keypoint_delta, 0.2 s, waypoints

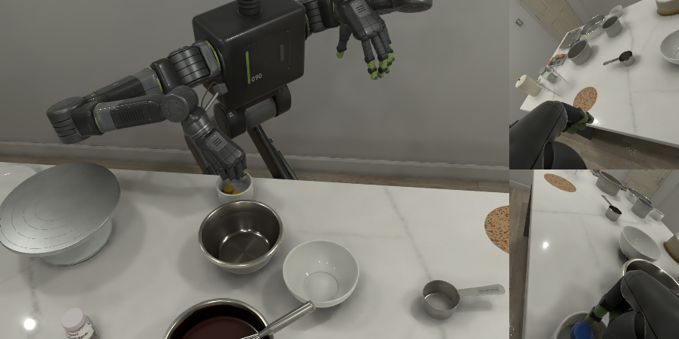R -125 811 860, 14 99 8, 70 -4 -71, 16, tips 19 17 124, 16 56 127, 5 40 64, -10 38 59, -22 38 54. L 167 602 970, 0 100 0, -56 0 83, 96, tips 15 12 123, 21 -106 124, 4 -106 125, -13 -107 122, -28 -104 102. Camera 884, -7 68 73, 99 11 0

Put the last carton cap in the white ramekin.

R501506499502500499496501505t500502500i500499500m500500500r500500500l500499500 L501500500
